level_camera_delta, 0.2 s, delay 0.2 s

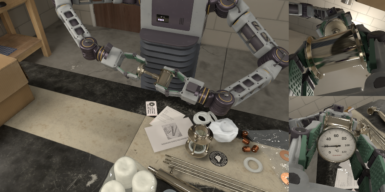R -24 506 723, 89 15 -42, -42 62 -66, 59. L 74 525 677, -90 -16 41, -42 54 -73, 64. Camera 1515, 0 67 74, 100 0 0

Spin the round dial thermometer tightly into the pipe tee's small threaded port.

R502500499500500500491 L500500500500500500490
